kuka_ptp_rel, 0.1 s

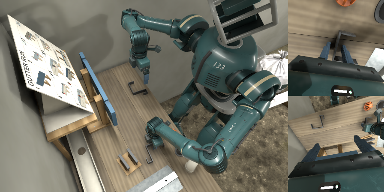R joints 92 47 -69 121 -77 108 -104, 359 -173 315, 0 0 -100, 0 100 0, 110. L joints 79 22 -112 96 -104 66 -106, 408 64 14, 0 0 -100, 10 100 0, 36. Torso joints 416. Base. Camera 667 425 1043, -29 -52 -80, -88 48 0

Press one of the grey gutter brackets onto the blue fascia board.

L: GRIP(0.0)
